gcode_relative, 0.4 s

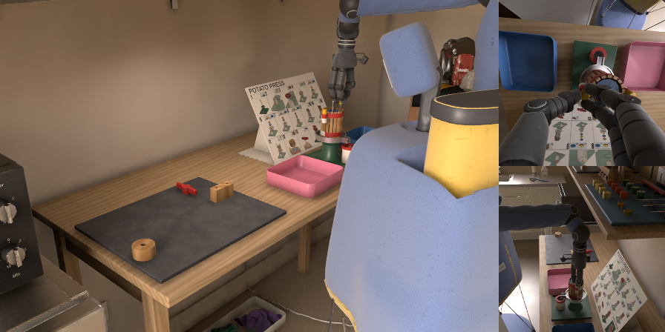R 682 -197 232, -5 4 -100, -42 91 6, 0, tips 0 -12 177, 15 13 178, -15 9 178. Base. Camera -750 775 645, 85 -36 -37, -39 -92 0

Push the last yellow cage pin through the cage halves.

G91 G1 X-0.1 Y0.1 Z-5.4 A0.0 B0.0 C0.0 S0.2
